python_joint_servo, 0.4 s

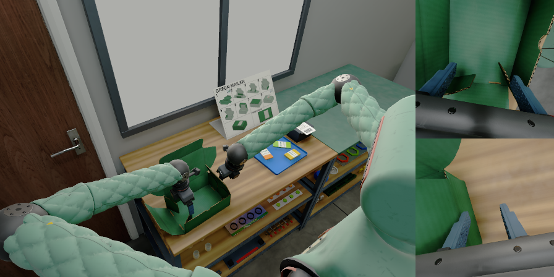R joints 90 41 -115 121 58 -65 90, 658 -112 80, 28 4 -96, 0 -100 -4, 50. L joints 94 40 -118 117 83 -62 -15, 640 109 85, -2 -8 -100, -100 3 2, 90. Torso joints 763. Base. Camera 50 389 1022, 62 -41 -66, -56 -83 0
right.servo_j([1.563, 0.722, -2.006, 2.118, 1.015, -1.141, 1.569])
right.gripper.move(0.050)
left.servo_j([1.637, 0.693, -2.053, 2.035, 1.450, -1.079, -0.258])
left.gripper.move(0.090)
torso.move(0.763)
base.move(0.000, 0.000, 0.000)

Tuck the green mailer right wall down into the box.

right.servo_j([1.509, 0.723, -2.057, 2.134, 0.699, -1.171, 1.711])
left.servo_j([1.634, 0.696, -2.052, 2.038, 1.449, -1.074, -0.258])
torso.move(0.761)
